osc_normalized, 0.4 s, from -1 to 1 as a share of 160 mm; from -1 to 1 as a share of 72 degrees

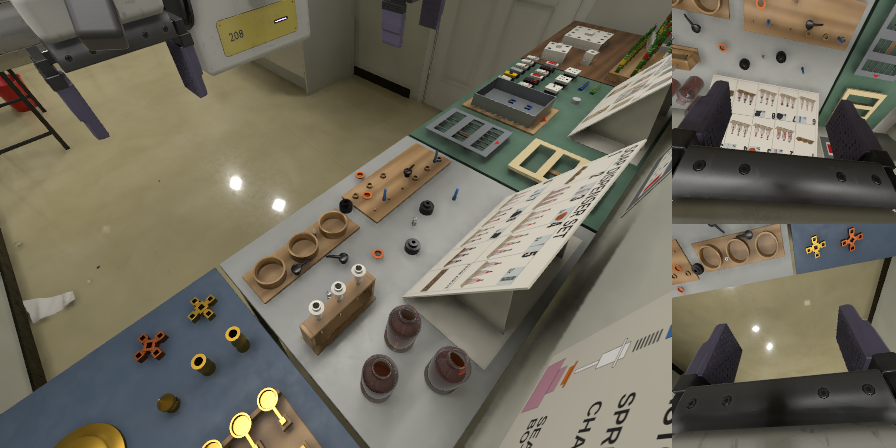R 436 -352 450, 0 0 -100, 0 -100 0, 94. L 439 95 401, 0 0 -100, 0 100 0, 94. Base. Camera 789 -409 608, -47 41 -78, 69 73 -3

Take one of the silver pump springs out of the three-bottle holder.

[0.000, 0.000, 0.000, 0.000, 0.000, 0.000, -1.00, 0.000, 0.000, 0.000, 0.000, 0.000, 0.000, -1.00, 0.000, -0.476, 0.000]
